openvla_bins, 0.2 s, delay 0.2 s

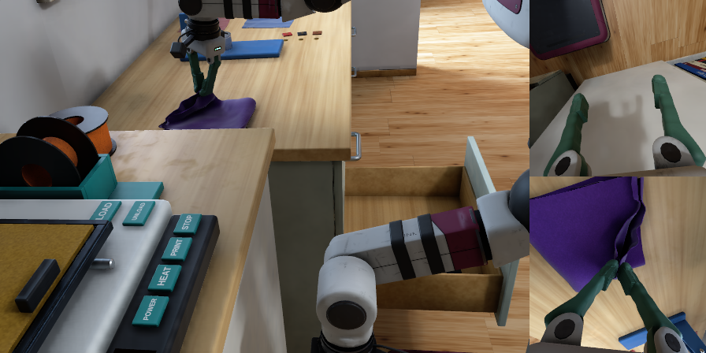R -131 -189 1118, -7 80 60, -71 -46 53, 2. L 113 313 706, 9 84 53, -14 54 -83, 100. Camera 1239, -9 -84 -53

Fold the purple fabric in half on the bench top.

121 134 143 138 113 148 1 128 128 128 128 128 128 255
